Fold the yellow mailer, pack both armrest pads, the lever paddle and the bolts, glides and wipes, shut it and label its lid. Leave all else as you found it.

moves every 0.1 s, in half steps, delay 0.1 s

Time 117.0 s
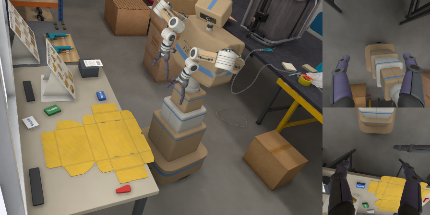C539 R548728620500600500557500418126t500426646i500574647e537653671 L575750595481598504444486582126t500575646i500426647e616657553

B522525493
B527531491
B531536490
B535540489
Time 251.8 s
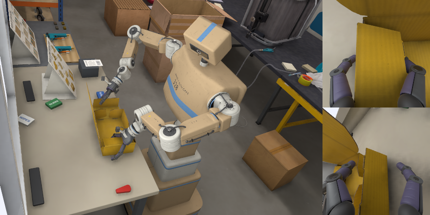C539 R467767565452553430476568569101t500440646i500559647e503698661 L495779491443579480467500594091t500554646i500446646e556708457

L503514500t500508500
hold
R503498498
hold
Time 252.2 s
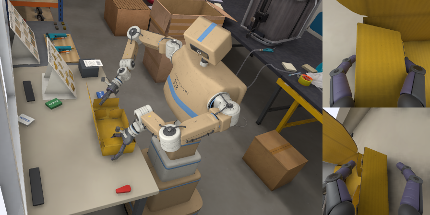C539 R467768565452552429476569568101t500440646i500559647e503698660 L495779491443579480467500594091t500554646i500446646e556708457

R504498492
R511502464497502500500 Lt500509500
R516504438494504502500
R513494448494504505500
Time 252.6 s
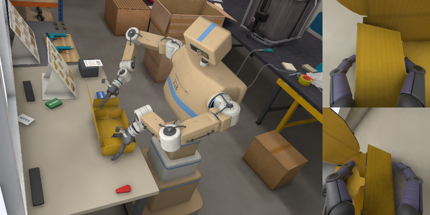C539 R468769559452551429476570567101t500440646i500559647e502700658 L495779491443579480467500594091t500554646i500446646e556708457

R510480473494504505500
R508470484493504500500
R508464484492502499500
R508464481490500497500
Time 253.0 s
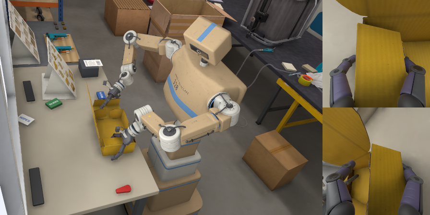C539 R469765554449547428477573565103t500440646i500560647e499703653 L495779491443579480467500594094t500556647i500446646e556708457

R509466478490500497500
R512472476490500497500i500497500 Lt500504499
R511478474492500496500t500507500i500498500 Lt500503499
R510488477t500506500 Lt500502499
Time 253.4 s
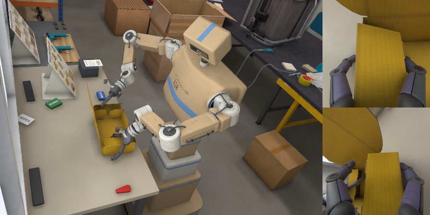C539 R471758548450543425479578559105t500441646i500563646e498702652 L495779491443579480467500594096t500559646i500446646e556708457

R510498480t500510500i500498501 Lt500501500
R509504486501500502500t500503501i500485503
R507506492t500512501i500470502 Lt500500501
R505508494504498502500t500520499i500455498 Lt500499501
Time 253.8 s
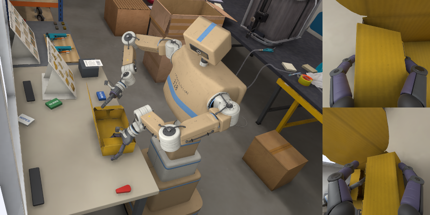C539 R472758545450543425479578559096t500449646i500562646e497703649 L495779491443579480467500594096t500558645i500446646e555708458

R504506495t500526497i500452493 Lt500498501
R503502498501500502500t500513499i500472496
Rt500498501i500484498 Lt500498501
Rt500483501i500512499
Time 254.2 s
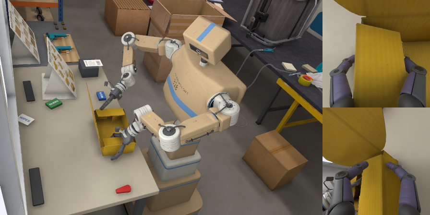C539 R472760546449544426478576561043t500472645i500533647e497704648 L495779491443579480467500594094t500557646i500446646e556708457

Ri500514498 Lt500498501
Ri500514498
Ri500510499 Lt500496500
hold
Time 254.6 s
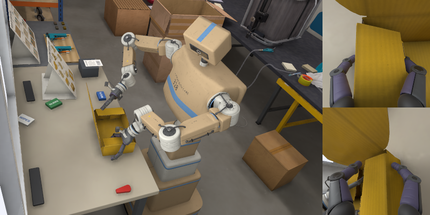C539 R473759544450544426478577560071t500457646i500545646e496704648 L495779491443579480467500594095t500557646i500446646e556708458

Ri500502500 Lt500495501
Ri500499500
Ri500497500 Lt500495501
R500502497507500502500t500505500i500499501 Lt500495501
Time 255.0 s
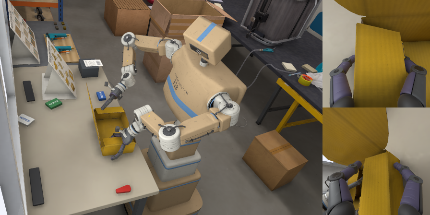C539 R473759545450544426478577560078t500456646i500551646e497704648 L495779491443579480467500594094t500557646i500446646e555708458

R498508497522500506500i500498501
R498510497527500510500 Lt500494501
R500506497524500509500t500504500
R503504498522500509500t500504500i500499500
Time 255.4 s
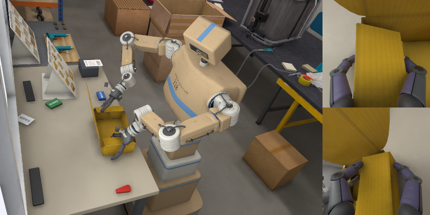C539 R472762545447552433474566571072t500461646i500550646e494702644 L495779492443579480467500594094t500556646i500446646e555708458

R503504498520500507500t500504500
R503510498523500508500t500504500 Lt500493501
R504516499530500510500t500504500
R503516498533500510500t500504500 Li500500501
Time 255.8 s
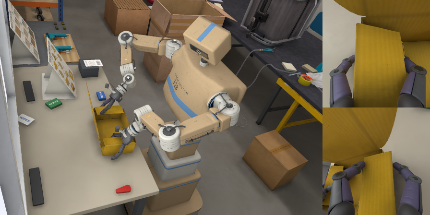C539 R472764544445558440471554579067t500465646i500549646e491699638 L495779492443579480467500594094t500556646i500446646e555708458

R502516499531500512500t500505500
R501520502530502510500t500505500e488494414 Lt500493501
R501524502533502510500t500505500 Lt500492502
R500524500532502509500t500503499i500495500 Lt500493501i500503500
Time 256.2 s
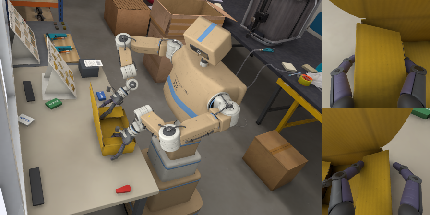C539 R473767544439565455467531589069t500463647i500549646e487696623 L495779492443579480467500594094t500556646i500446647e555708458

R500520500523502508500t500505498i500490500 Lt500492501i500508500
R500526503515502506500t500505499i500490500
R498534504510502507500 Lt500491500i500507500
R498534507508502507500t500509500i500493500 Lt500489500i500505500
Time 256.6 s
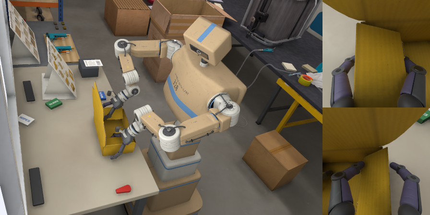C539 R472770543435567463466518592061t500464645i500541646e488699610 L495779492442579480467500594088t500556646i500451647e555709458

R501522504t500508500i500494500 Lt500489500i500505499
R504514502t500508499i500492499 Li500503500
R503512500t500509499i500491499 Lt500489501i500501500
R502514503503500500500t500510498i500490498
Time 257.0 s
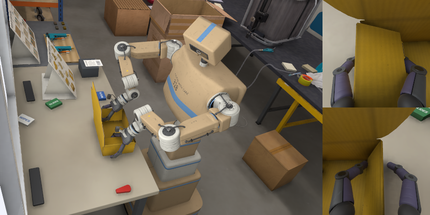C539 R472776544433566466466514593043t500473645i500533646e488702608 L495779492443579480467500594081t500554645i500457647e555709458

R504512505505500504500t500510498i500490498 Li500499500
R502510506504500505500t500511497i500490498
R502508506502500506500t500512497i500491498 Li500498500
R500506507502500506500t500513497i500491499 Lt500491501
